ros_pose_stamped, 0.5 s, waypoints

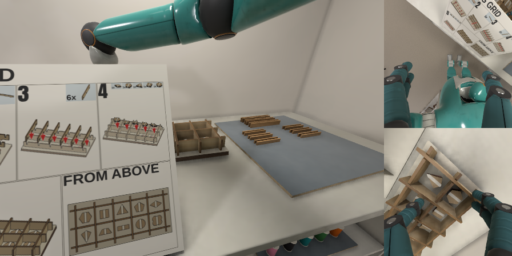R 608 -188 85, 0 0 -100, 99 16 0, 91, tips 0 -55 146, 12 53 147, -12 53 147. L 338 154 454, 0 0 -100, 0 -100 0, 126, tips 0 75 145, 12 -74 147, -12 -74 147. Base. Head -46 25. Camera 171 -66 265, 63 -65 -42, -72 -70 0
right_pose: {position: {x: 0.6076, y: -0.1884, z: 0.0847}, orientation: {x: -0.647, y: -0.763, z: 0.001, w: 0.002}}
right_gripper: {position: 0.0906}
right_thumb: {thumb_x: 0.0000, thumb_y: -0.0545, thumb_z: 0.1461}
right_index: {index_x: 0.0115, index_y: 0.0531, index_z: 0.1471}
right_middle: {middle_x: -0.0115, middle_y: 0.0531, middle_z: 0.1467}
left_pose: {position: {x: 0.3383, y: 0.1539, z: 0.4542}, orientation: {x: -1.000, y: 0.000, z: 0.000, w: 0.001}}
left_gripper: {position: 0.1261}
left_thumb: {thumb_x: 0.0000, thumb_y: 0.0751, thumb_z: 0.1454}
left_index: {index_x: 0.0115, index_y: -0.0741, index_z: 0.1465}
left_middle: {middle_x: -0.0115, middle_y: -0.0741, middle_z: 0.1465}
base: {forward: 0.0000, left: 0.0000, turn_left: 0.000}
head: {pan: -0.798, tilt: 0.438}

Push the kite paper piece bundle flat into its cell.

right_pose: {position: {x: 0.6204, y: -0.1950, z: 0.0868}, orientation: {x: -0.773, y: -0.634, z: 0.001, w: -0.001}}
right_gripper: {position: 0.1057}
right_thumb: {thumb_x: 0.0000, thumb_y: -0.0616, thumb_z: 0.1461}
right_index: {index_x: 0.0115, index_y: 0.0605, index_z: 0.1472}
right_middle: {middle_x: -0.0115, middle_y: 0.0605, middle_z: 0.1468}
left_pose: {position: {x: 0.3383, y: 0.1540, z: 0.4542}, orientation: {x: -1.000, y: 0.000, z: 0.000, w: 0.001}}
head: {pan: -0.797, tilt: 0.437}
